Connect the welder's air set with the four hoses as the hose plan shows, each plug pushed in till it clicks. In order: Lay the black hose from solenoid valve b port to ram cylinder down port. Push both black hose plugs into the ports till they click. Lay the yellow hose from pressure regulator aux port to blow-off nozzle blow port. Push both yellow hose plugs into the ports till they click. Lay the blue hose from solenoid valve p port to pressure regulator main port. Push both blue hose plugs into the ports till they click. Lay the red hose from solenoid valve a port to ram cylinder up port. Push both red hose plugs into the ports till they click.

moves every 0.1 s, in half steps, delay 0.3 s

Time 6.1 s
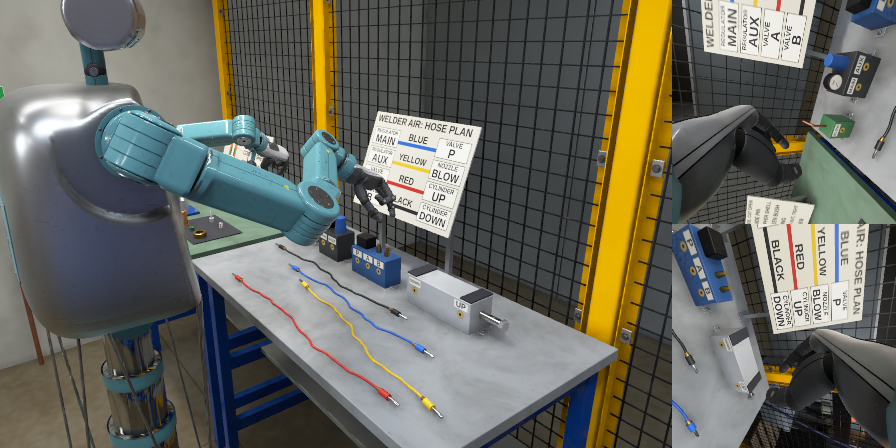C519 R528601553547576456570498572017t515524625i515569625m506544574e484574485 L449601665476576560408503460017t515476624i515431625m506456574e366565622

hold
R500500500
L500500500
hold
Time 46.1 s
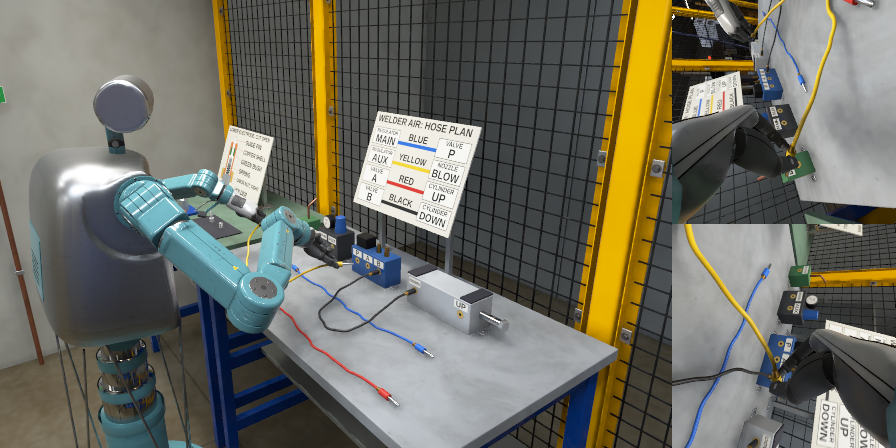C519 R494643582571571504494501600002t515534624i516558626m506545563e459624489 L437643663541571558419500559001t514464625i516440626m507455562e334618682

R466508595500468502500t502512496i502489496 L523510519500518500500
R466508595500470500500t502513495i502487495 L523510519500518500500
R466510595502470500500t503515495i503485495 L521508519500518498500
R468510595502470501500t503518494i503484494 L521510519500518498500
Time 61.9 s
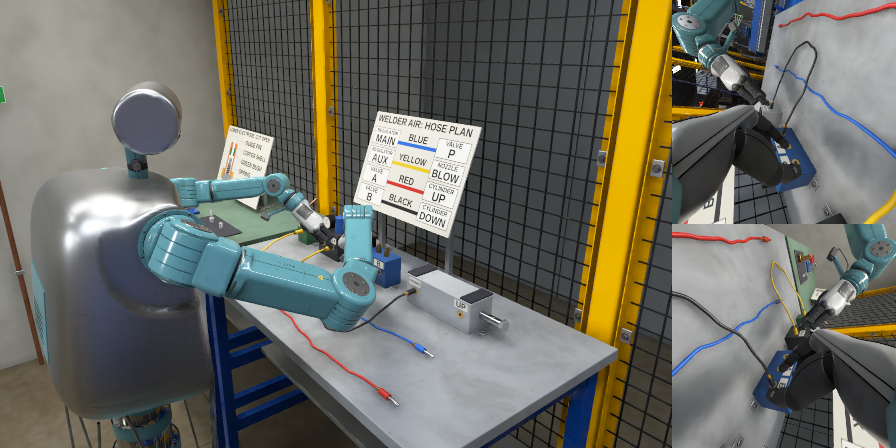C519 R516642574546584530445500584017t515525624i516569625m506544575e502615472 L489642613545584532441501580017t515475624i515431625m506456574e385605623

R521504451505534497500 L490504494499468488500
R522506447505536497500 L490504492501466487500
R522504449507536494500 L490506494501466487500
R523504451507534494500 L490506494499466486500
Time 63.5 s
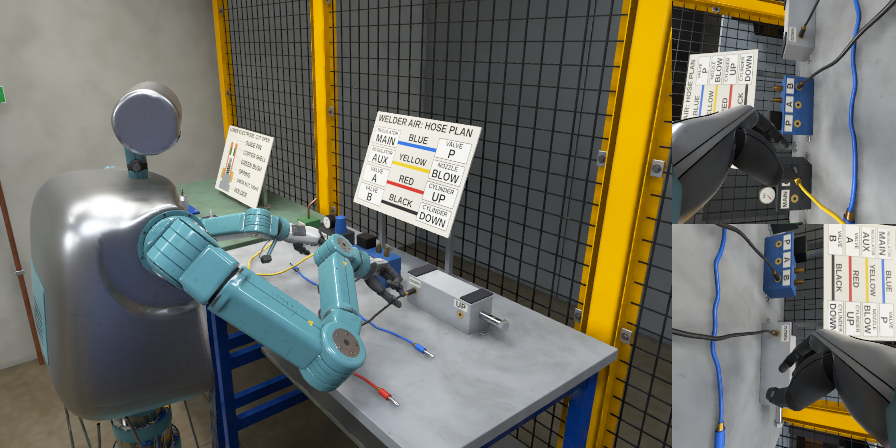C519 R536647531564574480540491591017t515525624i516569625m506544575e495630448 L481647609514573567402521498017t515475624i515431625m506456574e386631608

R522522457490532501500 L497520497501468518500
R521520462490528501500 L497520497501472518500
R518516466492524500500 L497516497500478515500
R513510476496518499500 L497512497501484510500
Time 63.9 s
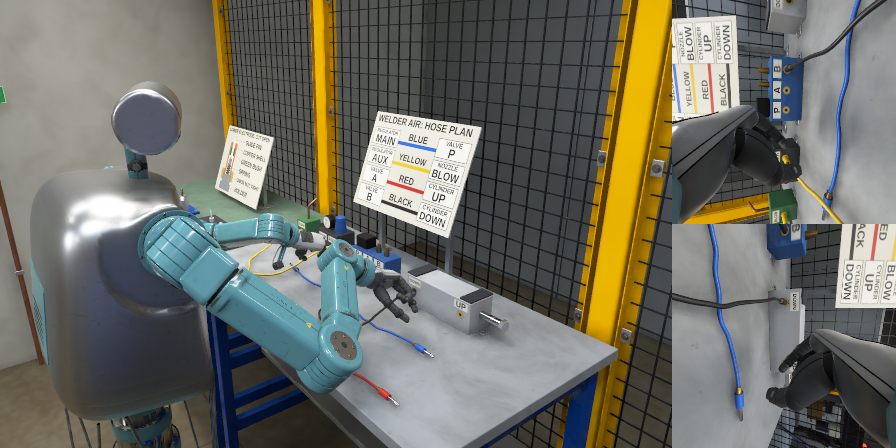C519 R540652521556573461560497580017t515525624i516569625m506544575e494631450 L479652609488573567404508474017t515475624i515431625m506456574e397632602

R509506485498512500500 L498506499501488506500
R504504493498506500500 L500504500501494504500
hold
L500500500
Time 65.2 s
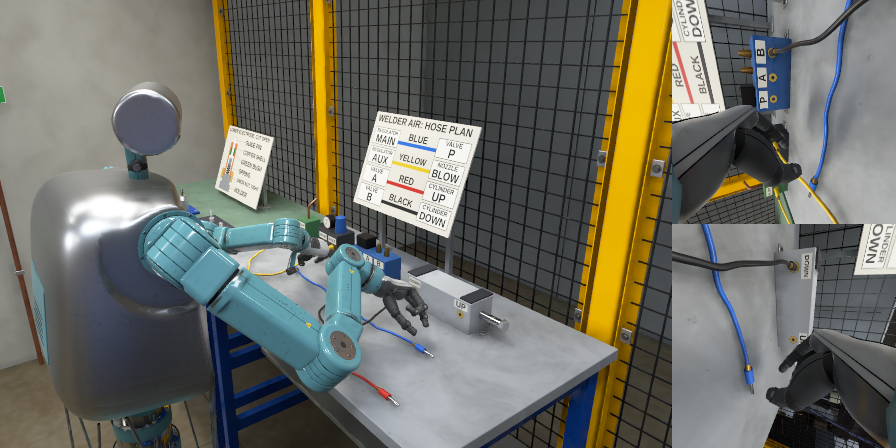C519 R543654515550571450571500570017t515525624i516569625m506544575e494632451 L478655608472571565408500461017t515475624i515431625m506456574e404632597

R500524498500498500500t500506499i500495499m500500499
R500538498t500502500i499499500m500500499e495504489
R500544498500498500500t500504499i500497499
R500540498500498500500t501510498i501491498m500500497
R500532498t500501500i500499500m500500501
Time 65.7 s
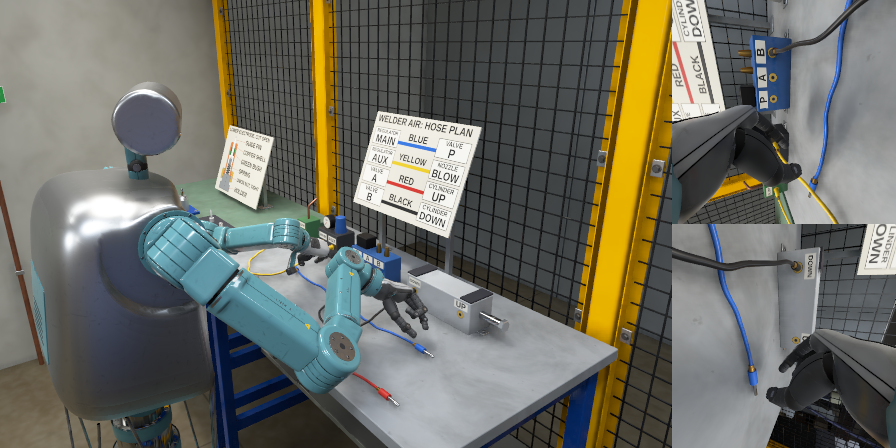C519 R543658514550571450571500571013t515527624i516567625m506544574e493633450 L478655608472571565408500461017t515475624i515431625m506456574e404632597

R500522500t501505499i501494499m500500499
R500514500t499493502i499505502m500500502
R500506500i499504501
hold
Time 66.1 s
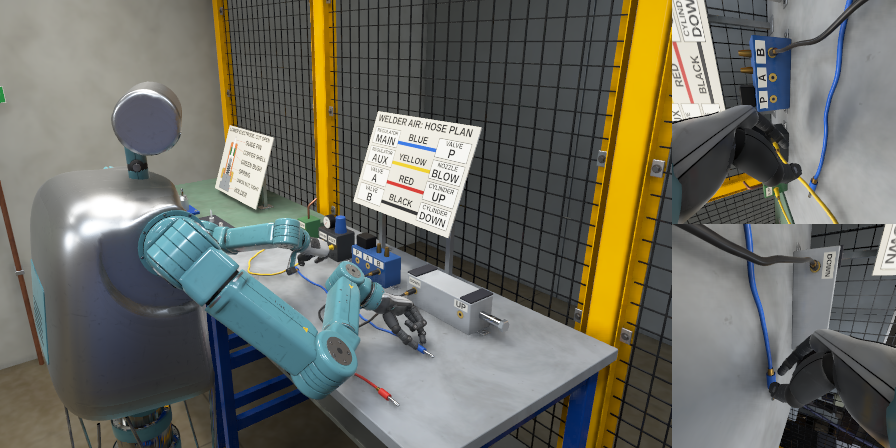C519 R543666514551571450570500571006t516532623i516563624m506543573e491634449 L478655608472571565408500461017t515475624i515431625m506456574e404632597

Rt500502500i500498500
Rt500506500i500496500
hold
Rt500505500i500495500
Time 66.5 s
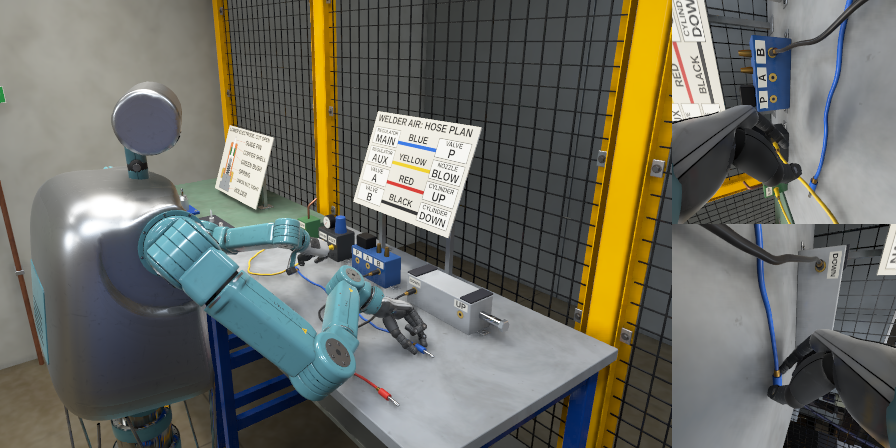C519 R543667514551571450570500571012t515528625i515566625m506543574e491635449 L478655608472571565408500461017t515475624i515431625m506456574e404632597

Rt500505500i500495500
Rt501505500i501495500
Rt500501499i500498499
Rt501507497i501491497m500500499
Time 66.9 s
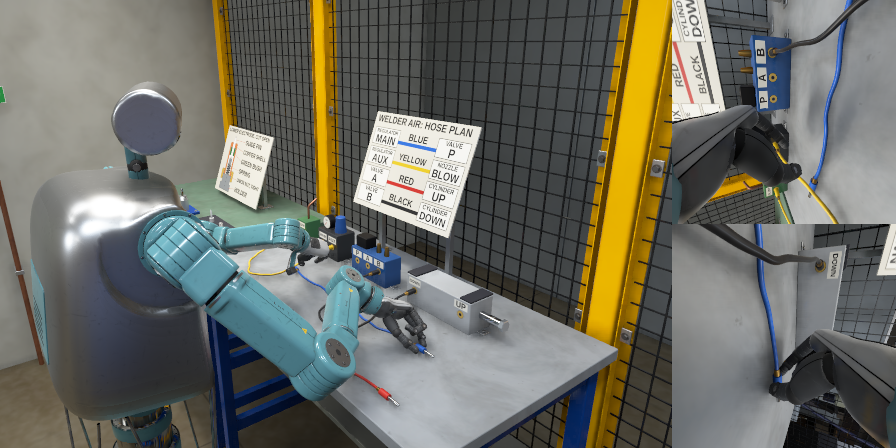C519 R543667514551571450570500571004t515534625i515562626m506543574e491635449 L478655608472571565408500461017t515475624i515431625m506456574e404632597

Rt502515494i503485494m500500497
Rt502514496i502487496
Rt501508498i501492498m500500497
R506500492m500500497
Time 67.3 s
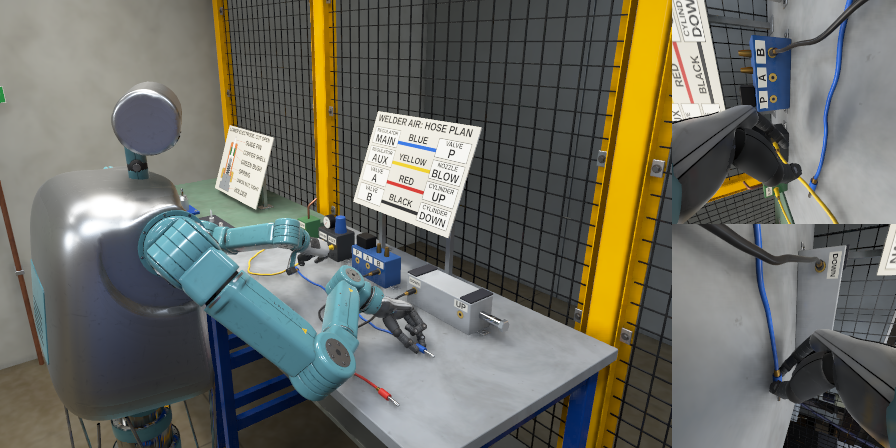C519 R543667514551571450570500571002t515535624i516560625m506544574e491635449 L478655608472571565408500461017t515475624i515431625m506456574e404632597

R514498480m500500497
R522496466m500500497
R529494458
R532492455m500500497
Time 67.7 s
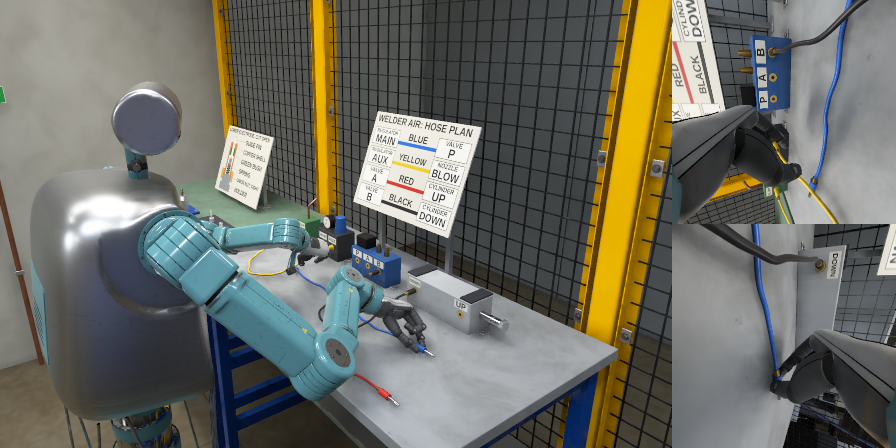C519 R544667513551571450570500571001t515535624i516560625m506544570e491634447 L478655608472571565408500461017t515475624i515431625m506456574e404632597

R531492453
R531492453
R530494455m500500497
R524494463
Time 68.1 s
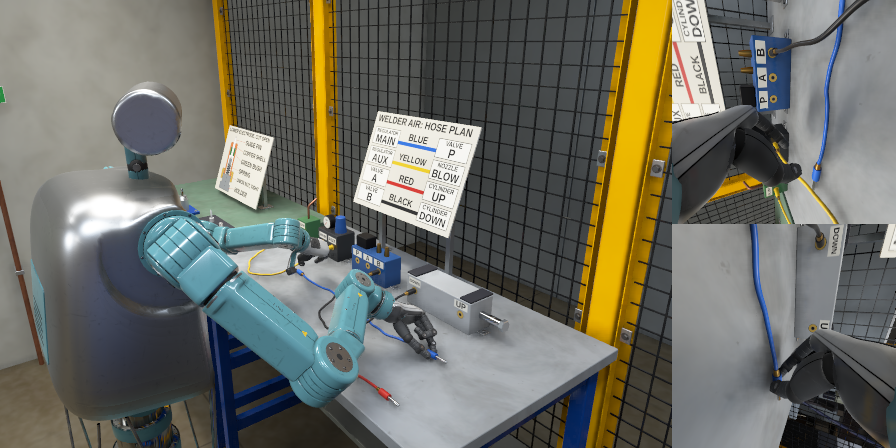C519 R550666504551571450570500571001t515535624i516559625m507544567e492631439 L478655608473571565408500461017t515475624i515431625m506456574e404632597

R516496475500498500500
R508494490500496500500m500501499
R498490500500494500500
R490482509500488500500
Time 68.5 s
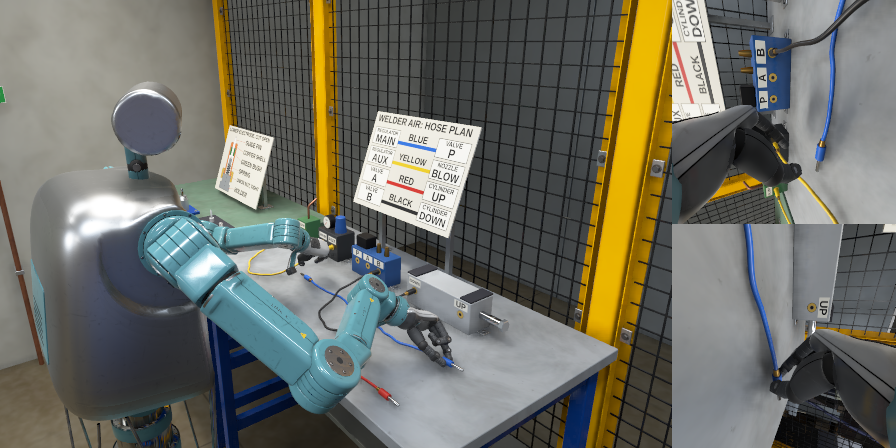C519 R556664495551571450570500572001t515535624i516559625m507544564e493628432 L478655608472571565408500461017t515475624i515431625m506456574e404632597

R487472514500480500500
R489468515500476500500
R491468513500476500500e508472475
R492474508500480500500
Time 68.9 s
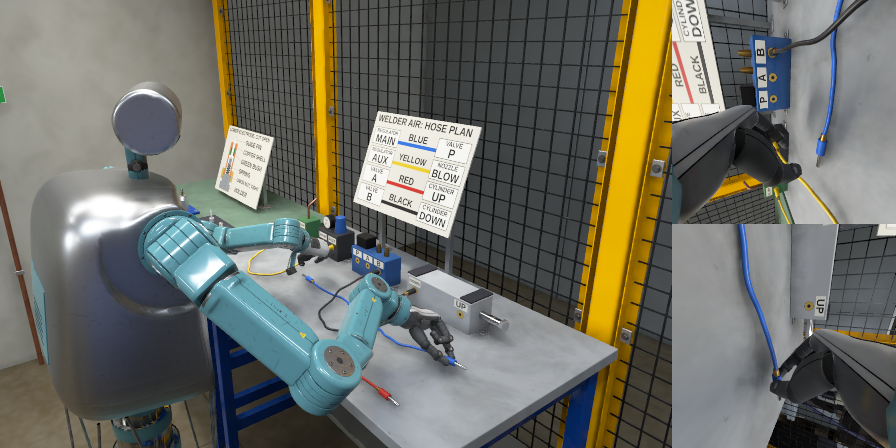C519 R555661496554571454564500576002t515535624i516559625m507545563e493626429 L478655608472571565408500461017t515475624i515431625m506456574e404632597

R495482503500488500500
R499492502500494500500
hold
R500500500
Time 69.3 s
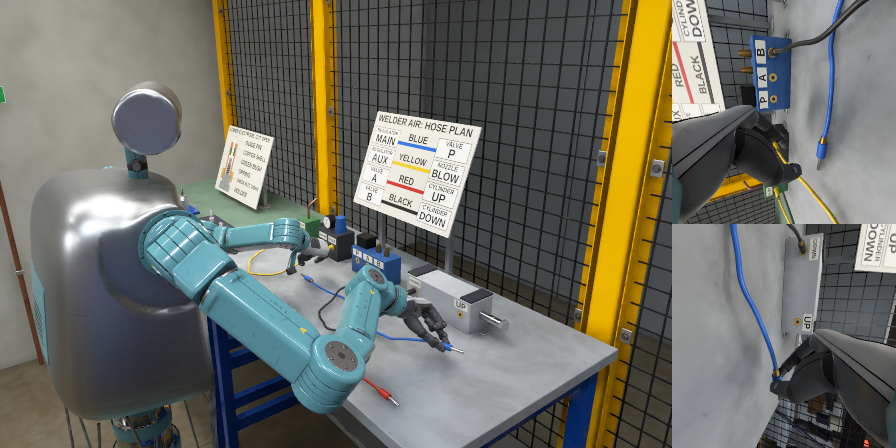C519 R553655499561570463552500586002t515535624i516559625m507545563e494621425 L478655608472571565408500461017t515475624i515431625m506456574e404632597

hold
hold
hold
L498508492500502500500
L497520486500504500500t500498500i500502500
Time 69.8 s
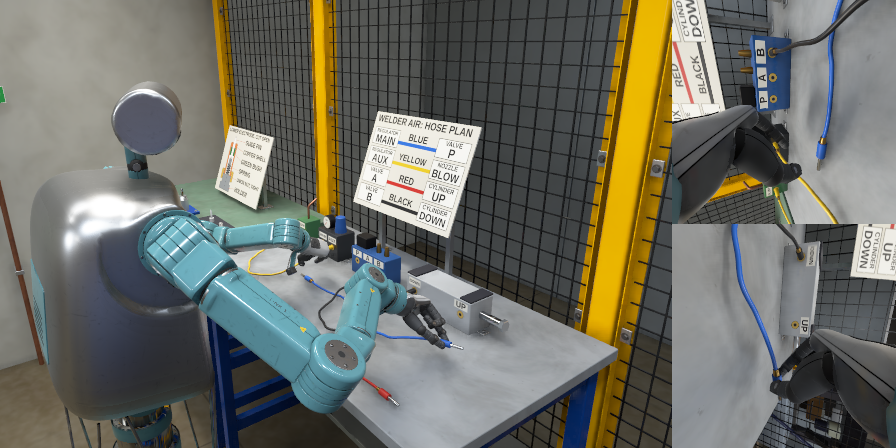C519 R553654499561570464550500587002t515535624i516559625m507545563e494621425 L478655608472571565408500461017t515475624i515431625m506456574e404632597

L498534484500506500500t500496500i500503500
L499544488t501490498i501509498m500500498
L498542492500502500500t500498500i500502500m500501500
L499534496t500502500i500499500m500500501
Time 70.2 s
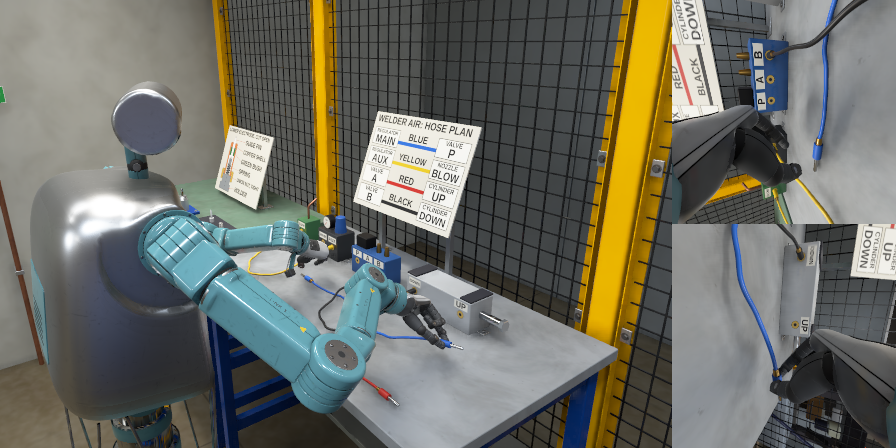C519 R553655499561570464550500586002t515535624i516559625m507545563e494621425 L478657606474571566407500463016t515474624i515432625m506456574e402634596

L500524500
L500516500
hold
hold
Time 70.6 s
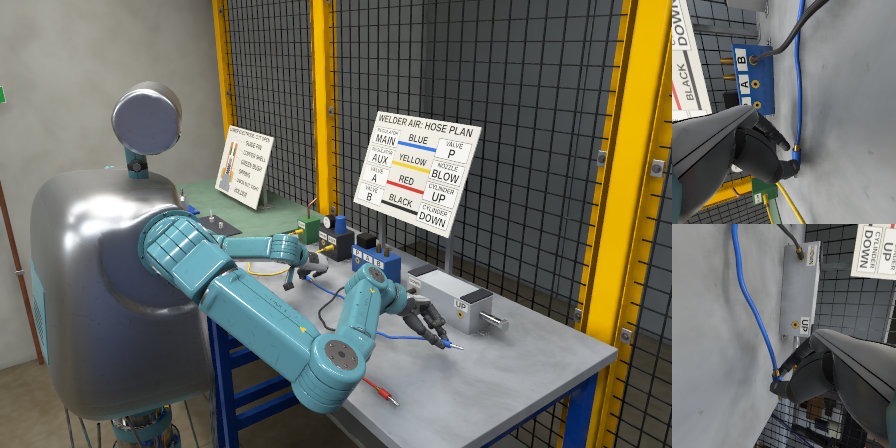C519 R553655499561570464550500586002t515535624i516559625m507545563e494621425 L477665605475571566407500464011t515471624i516434625m506457574e401636595

Lt500496500i500503500m500500499
Lt501491498i501508498m500500497
Lt502485496i502514496
Lt502484495i502516495m500500497
Lt501490497i501509497m500500497
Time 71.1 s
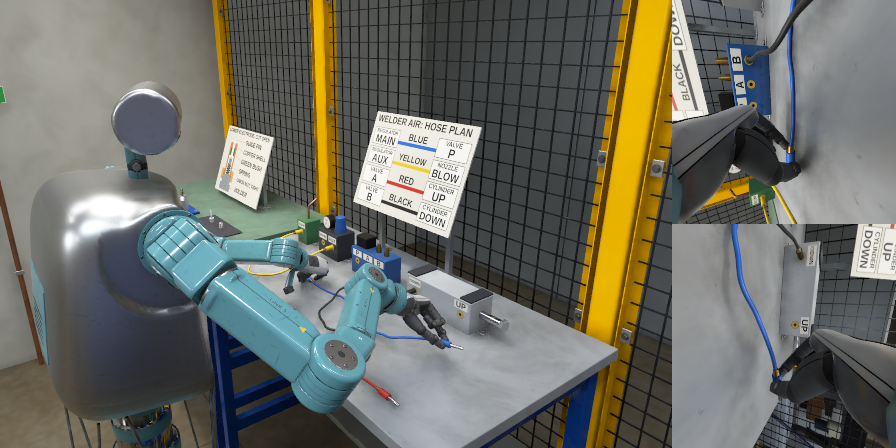C519 R553655499561570464550500586002t515535624i516559625m507545563e494621425 L477667605475571566407500464011t515471624i515434625m506456574e401636594

L501496498500502500500t500497500i500503500m500500497
L503488495500506500500t500498500i500502500m500500497
R497498497 L501476489500512500500t501496500i501503500m500500497
R490498492500498500500 L496466483500516500500t501495499i501505499m500500497
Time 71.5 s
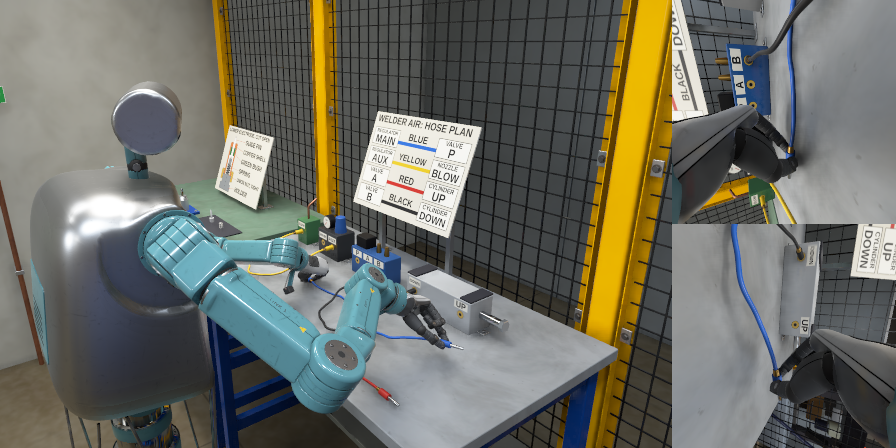C519 R553655499561570464550500586002t515535624i516559625m507545563e494621425 L477667605475571566407500464001t515465623i516441623m507456570e401636594

R475498484500494500500 L481466474500518500500t501494499m500500497
R458496473500490502500 L467470467500522500500i500506498m500500497e471496524
R448494464500488502500 L451476463500524500500t501493498i501507498e461498526
R442494459500488500500 L445476460500524500500t501491497i501509497m500499498e457500525
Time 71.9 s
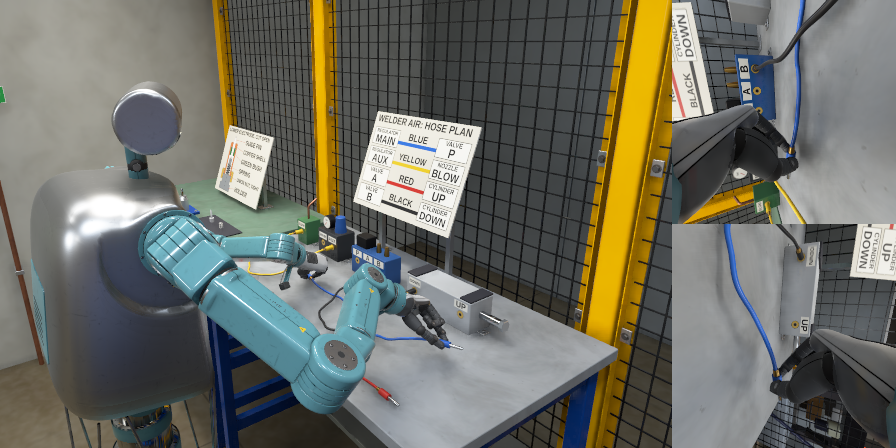C519 R552654498562570465549500587002t515535624i516559625m507545563e494620422 L477661602481571568404500473002t515465623i516440624m507456566e398635597

R439494456500486500500t502510497i502490497 L442478459500524500500t501489497i502510497
R440492457500486500500t502512496i502488496 L442476459500524500500t501488496i502512496
R447484462500484500500t502514495i503486495 L449470463500526502500t501486495i502514495
R457472470500482500500t502515495i503485494 L460462471500526502500t501484494i502516494
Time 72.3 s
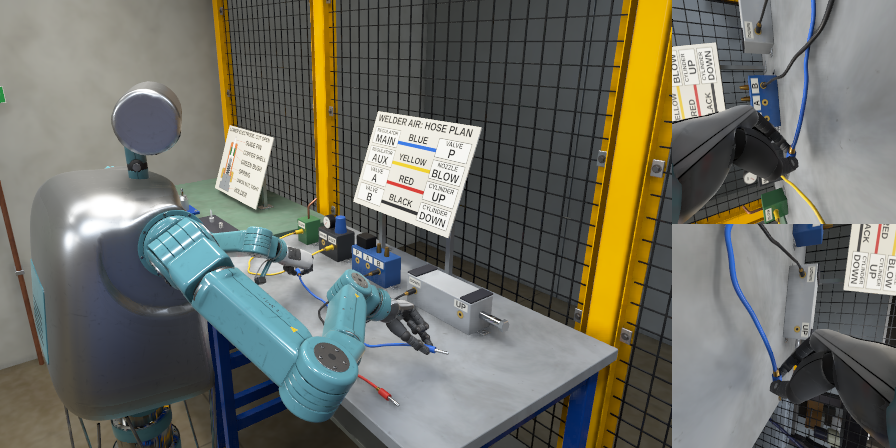C519 R541653490565571471541500591002t515535624i516559625m507545563e489611408 L467656594494571570400501491002t515465623i516441624m507455563e389635602

R474456480500478500500t502517494i503483493 L474450480500526500500
R487446489498476500500t502518493i502482492 L488442486500526500500t502484494i503516494
R494454493499480502500t502515494i501485494 L498452492500520500500t502487495i503513495
R499468496500486502500t502513495i501488495 L501468498500514500500t501493498i501508498m500500499
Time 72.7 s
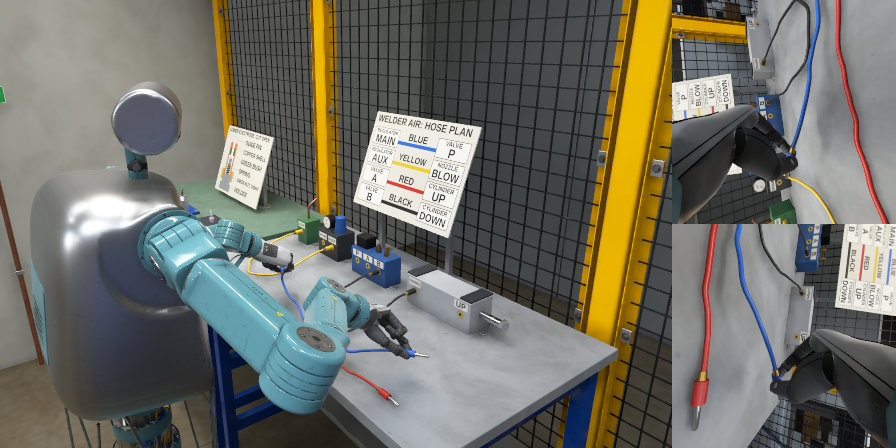C519 R530648483568570480529499596001t515536624i517559625m507545563e486594398 L458649586508571570401500511001t515464623i516441624m507455563e383633607

R502484500t501507498i500493498m500500499 L502482500t501495499i501506499
Ri501493498 L500494500i500506498
R502500500
Lt501492498i501507498
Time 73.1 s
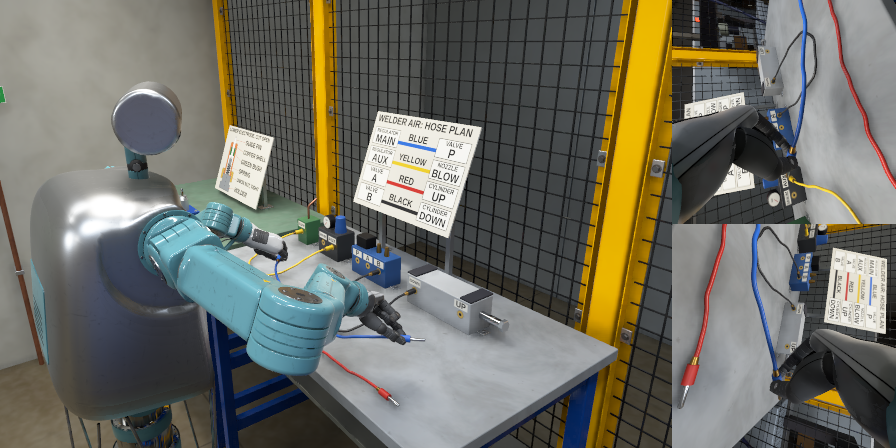C519 R529640482570571489516500599001t515536624i516559625m507545563e484582395 L458640585518571569403501525001t515464623i516441625m507455562e383630610

hold
hold
hold
hold
